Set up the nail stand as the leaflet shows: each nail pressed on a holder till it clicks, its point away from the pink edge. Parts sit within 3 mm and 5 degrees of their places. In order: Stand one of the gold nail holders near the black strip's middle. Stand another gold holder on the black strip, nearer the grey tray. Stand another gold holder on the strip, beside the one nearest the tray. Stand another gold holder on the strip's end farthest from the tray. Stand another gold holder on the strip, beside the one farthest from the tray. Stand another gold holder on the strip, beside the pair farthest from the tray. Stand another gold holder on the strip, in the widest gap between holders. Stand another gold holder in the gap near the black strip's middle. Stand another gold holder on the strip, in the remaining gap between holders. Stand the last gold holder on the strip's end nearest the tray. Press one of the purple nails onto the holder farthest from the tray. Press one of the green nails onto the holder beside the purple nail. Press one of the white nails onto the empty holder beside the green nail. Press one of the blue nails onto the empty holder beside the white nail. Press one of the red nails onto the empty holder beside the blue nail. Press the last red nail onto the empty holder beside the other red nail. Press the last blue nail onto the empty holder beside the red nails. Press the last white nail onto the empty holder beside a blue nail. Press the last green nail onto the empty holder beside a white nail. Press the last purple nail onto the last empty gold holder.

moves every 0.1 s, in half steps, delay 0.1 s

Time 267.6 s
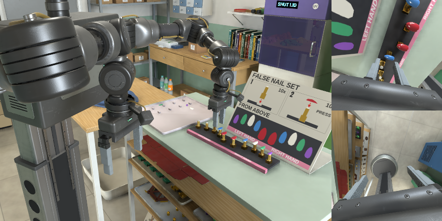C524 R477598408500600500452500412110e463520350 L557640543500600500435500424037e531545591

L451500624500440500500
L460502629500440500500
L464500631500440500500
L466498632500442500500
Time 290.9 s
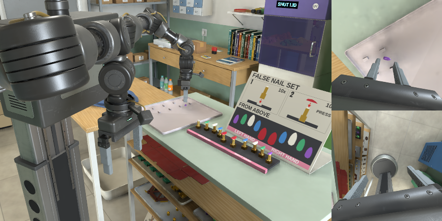C524 R476598408500600500452500412110e463520350 L526649634500600500490500401036e480540622

L502532500
L500524500
L500516500
hold
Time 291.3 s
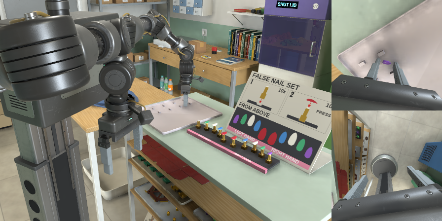C524 R477598408500600500452500412110e463520350 L527655634500600500488500401036e483542621

L498502500
hold
hold
hold
L500500498500500500483
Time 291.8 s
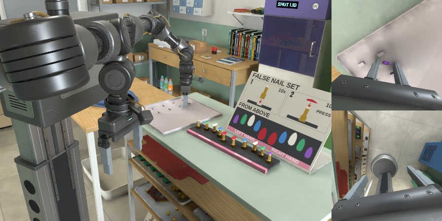C524 R476598408500600500452500412110e463520350 L527656634500600500488500401036e484542621

hold
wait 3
L500498500500500500494
hold
hold
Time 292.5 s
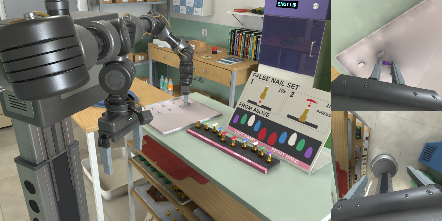C524 R476598408500600500452500412110e463520350 L527656634500600500488500401024e484542621

hold
L500492500
L500482500500498500500
L499464494500486500500
L501450486500470500500
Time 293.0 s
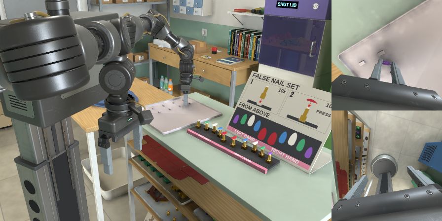C524 R477598408500600500452500412110e463520350 L527654634500600500489500401024e483542622

L505442464500450500500e465494509
L509444443500438502500e474500504
L513456423500432502500e488504503
L516470411500430502500e502510498
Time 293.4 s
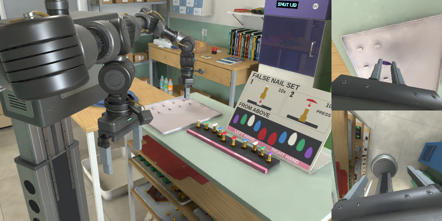C524 R476598408500600500452500412110e463520350 L528642626500600501525500403024e476540623

L514482407500430500500
L515488405498430500500
L515494405498430500500
L516498405498430500500
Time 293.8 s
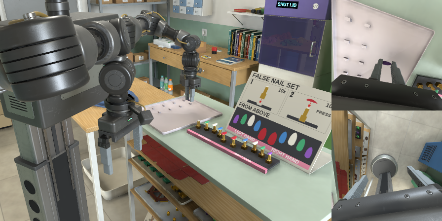C524 R476598408500600500452500412110e463520350 L531639607500600500568500426024e478542623

L516500405500430500500
L515500405500430502500
L513500405498430502500
L514500407498430500500
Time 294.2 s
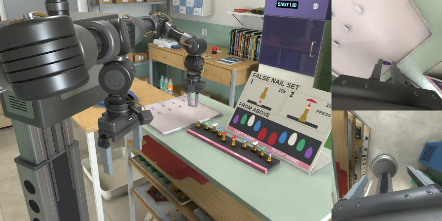C524 R476598408500600500452500412110e463520350 L533639588500600501594500467024e488543620

L514502409500428500500
L514502415500428500500
L513502427500430500500
L512502437498432500500
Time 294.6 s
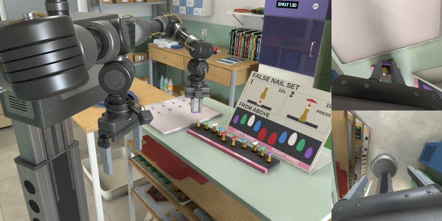C524 R476598408500600500452500412110e463520350 L536639570500600500599500516024e502544614

L509502449498434500500
L504502460500442500500
L502504474500454500500
L501504486500468500500
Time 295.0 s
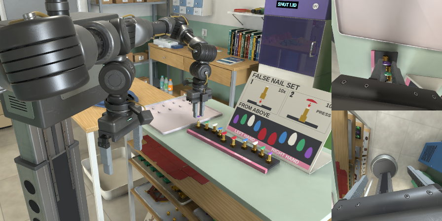C524 R476598408500600500452500412110e463520350 L537640560500600500583500556024e512545609

L503502494498484500500
hold
L500500500500500500500
hold
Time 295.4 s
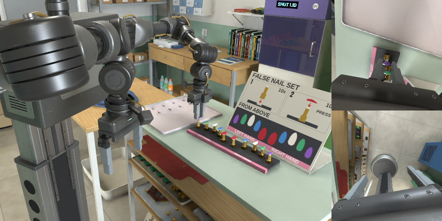C524 R476598408500600500452500412110e463520350 L538640559500600499577500564024e513545608

hold
L500508500500498500500
L498514502
L498518502
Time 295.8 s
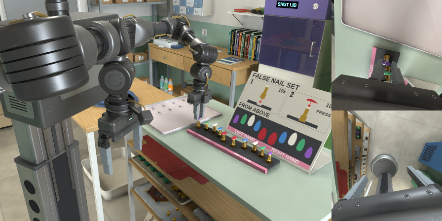C524 R476598408500600500452500412110e463520350 L538641559500600500576500564024e514545608

L498516502
L500512500
hold
L500506502
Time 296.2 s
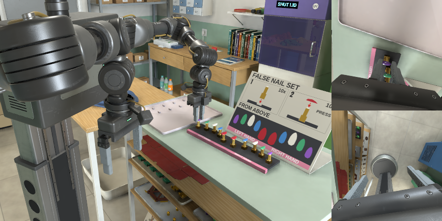C524 R476598408500600500452500412110e463520350 L538643559500600500576500564024e514546607

L500500502
L500496502
L500492500
L498492500
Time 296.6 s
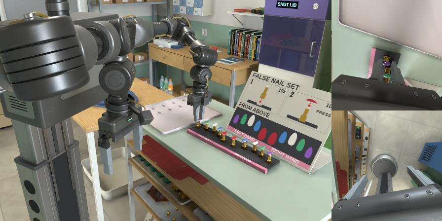C524 R477598408500600500452500412110e463520350 L538643559500600500576500565024e514546607

hold
L500498500
hold
hold
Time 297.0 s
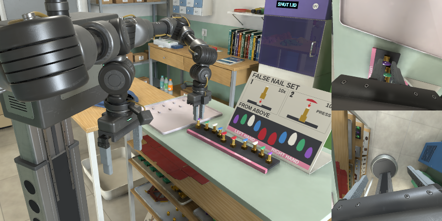C524 R476598408500600500452500412110e463520350 L538642559500600500576500565024e514545608

hold
L498504500
L498508498500500500515
L500508500500500500509
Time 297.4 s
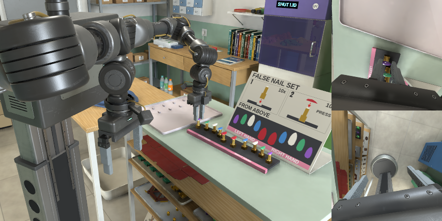C524 R476598408500600500452500412110e463520350 L538643559500600500576500565024e514545607

hold
hold
L498496500
L498482500
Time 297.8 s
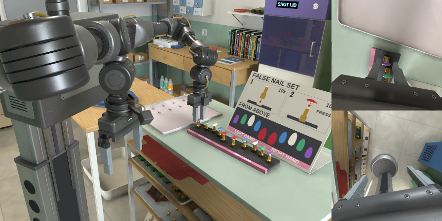C524 R477598408500600500452500412110e463520350 L538643559500600500576500564033e514546607

L500464500
L498432500
L498410500
L498430500
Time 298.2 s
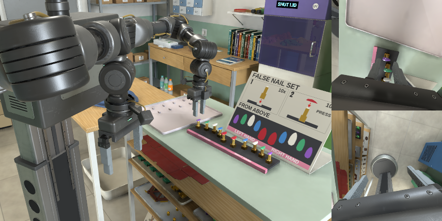C524 R477598408500600500452500412110e463520350 L538634559500600500576500565033e512544609

hold
hold
hold
L500500500
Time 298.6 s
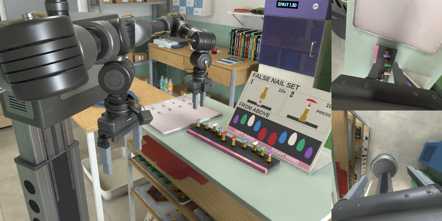C524 R476598408500600500452500412110e463520350 L537628559500600500576500565033e510543610

hold
hold
hold
hold
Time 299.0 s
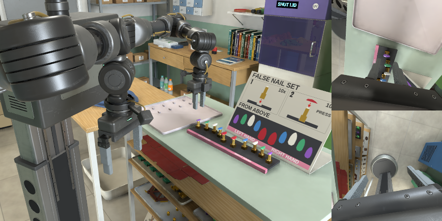C524 R476598408500600500452500412110e463520350 L537627559500600500576500565033e510543610

hold
hold
Le500498500
hold
Le500500500
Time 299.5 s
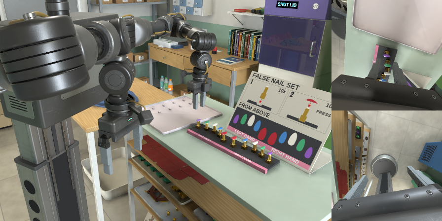C524 R476598408500600500452500412110e463520350 L537627559500600500576500565033e510543610

Le500502500
Le500500500
Le500500500
Le500500500
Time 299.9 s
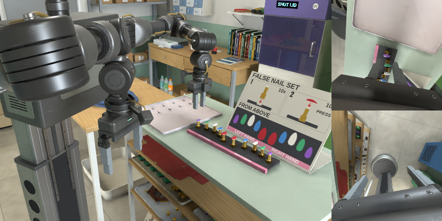C524 R477598408500600500452500412110e463520350 L537627559500600500576500565033e510543610

Le502500498
Le500500500
Le500500500
Le502500500
Le509462495
Le511452491
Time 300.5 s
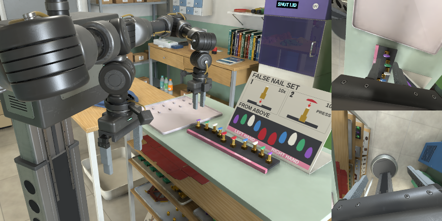C524 R476598408500600500452500412110e463520350 L537627559500600500576500565033e510543610

Le515436487
Le524416480
Le535394469
Le548376454
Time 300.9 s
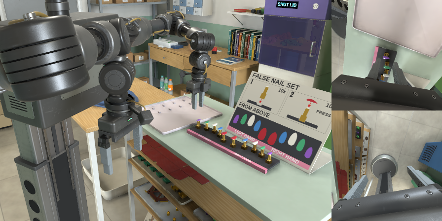C524 R477598408500600500452500412110e463520350 L536628561500600499574501567033e508541611

Le562362439
Le575354422
L509488463500514500512e578354413
L498456456e558352415
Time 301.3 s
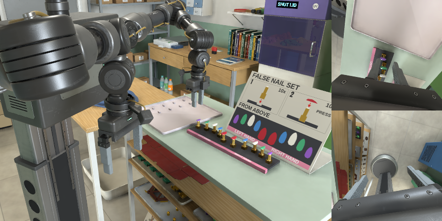C524 R476598408500600500452500412110e463520350 L536627564501600500573499569033e509528610

L478424454
L455430464
L444462479
L453490490
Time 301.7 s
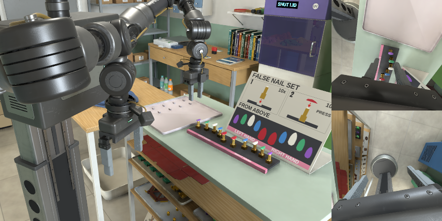C524 R477599407500600500452500412110e463520350 L531615556501600500577500564045e514504598

L472500496
L488502497
hold
hold
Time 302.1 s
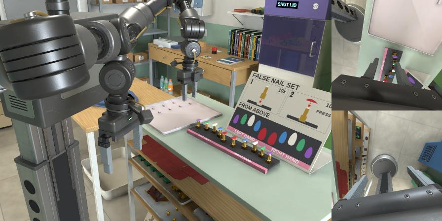C524 R477598408500600500452500412110e463520350 L526615555500600500577500564045e513503598

hold
hold
hold
hold
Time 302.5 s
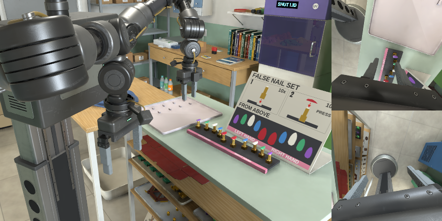C524 R476598408500600500452500412110e463520350 L526614555500600500577500564045e513503598

L502502500
hold
hold
hold
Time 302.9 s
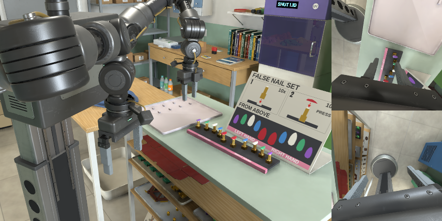C524 R476598408500600500452500412110e463520350 L526615555500600500577500564045e513503598

hold
hold
hold
hold
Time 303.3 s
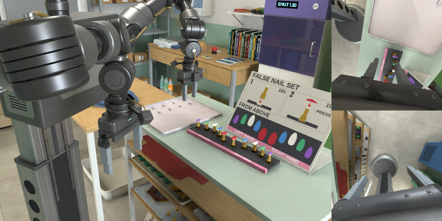C524 R476598408500600500452500412110e463520350 L526615555500600500577500564045e513503598

hold
hold
hold
hold
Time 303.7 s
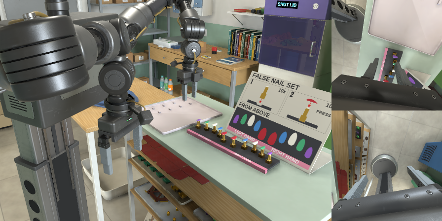C524 R476598408500600500452500412110e463520350 L526615555500600500577500564045e513503598

done
